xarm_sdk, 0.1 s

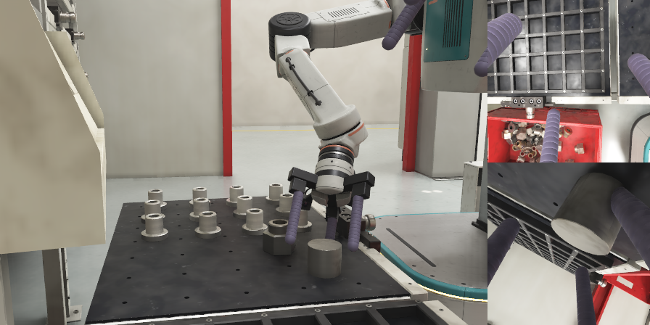R 470 298 377, 29 63 -72, -30 -66 -69, 97. L 418 506 694, 58 15 -80, 22 -97 -2, 116. Camera 666 1004 651, -9 -98 -18, -100 10 -1
right.set_servo_cartesian([469.8, 298.1, 376.7, -136.1, 0.0, -24.6])
right.set_gripper_position(712)
left.set_servo_cartesian([418.1, 506.0, 694.2, -178.4, -36.7, 11.9])
left.set_gripper_position(850)

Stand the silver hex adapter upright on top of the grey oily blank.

right.set_servo_cartesian([475.0, 286.3, 411.7, -137.2, -0.3, -25.6])
left.set_servo_cartesian([417.8, 505.9, 694.7, -178.4, -36.8, 11.9])
